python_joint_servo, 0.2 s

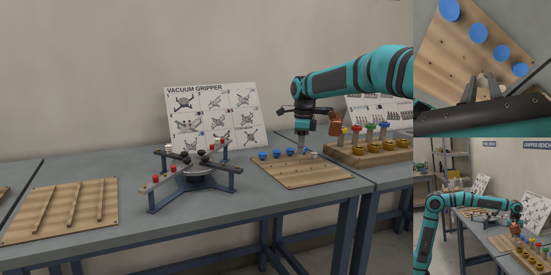R joints 15 11 92 0 77 118, 744 -184 50, 0 0 -100, 73 -69 0, 24. Camera -25 487 412, 89 -35 -30, -37 -93 -2
arm.servo_j([0.263, 0.197, 1.605, 0.000, 1.336, 2.066])
arm.gripper.move(0.024)

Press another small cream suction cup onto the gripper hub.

arm.servo_j([0.262, 0.196, 1.599, 0.001, 1.344, 2.066])
arm.gripper.move(0.000)
